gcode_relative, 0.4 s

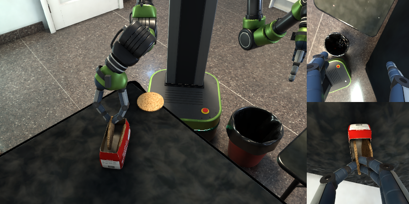R 778 -239 127, 46 0 -89, -3 100 -1, 2, tips 0 -9 145, 12 9 146, -12 10 145. L 454 368 102, 13 5 -99, 91 -41 10, 126, tips 0 75 145, 12 -74 147, -12 -74 147. Camera 1260 -64 704, -69 -8 -72, -10 99 0

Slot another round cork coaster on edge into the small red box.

T1 G91 G1 X0.4 Y-0.7 Z-17.2 A0.0 B0.0 C0.0 S0.0
